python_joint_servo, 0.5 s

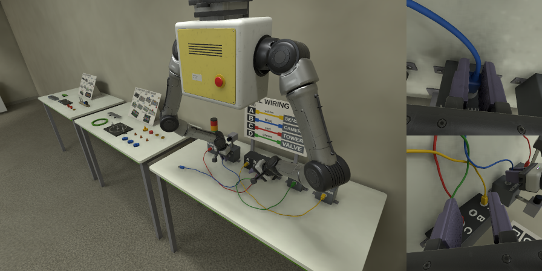R joints -12 34 -55 99 54 -26 13, 167 -60 130, 12 74 -66, -22 67 71, 34. L joints -14 22 -31 86 -2 -46 40, 282 232 47, 34 1 -94, -3 100 0, 15. Torso joints 737. Base. Camera -674 -573 876, 61 64 -47, 70 -72 -6
right.servo_j([-0.207, 0.587, -0.958, 1.727, 0.934, -0.446, 0.234])
right.gripper.move(0.034)
left.servo_j([-0.242, 0.389, -0.535, 1.495, -0.027, -0.811, 0.692])
left.gripper.move(0.015)
torso.move(0.737)
base.move(0.000, 0.000, 0.000)

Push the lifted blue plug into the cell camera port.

right.servo_j([-0.201, 0.586, -0.959, 1.725, 0.937, -0.448, 0.233])
left.servo_j([-0.186, 0.389, -0.543, 1.474, 0.011, -0.832, 0.672])
left.gripper.move(0.000)
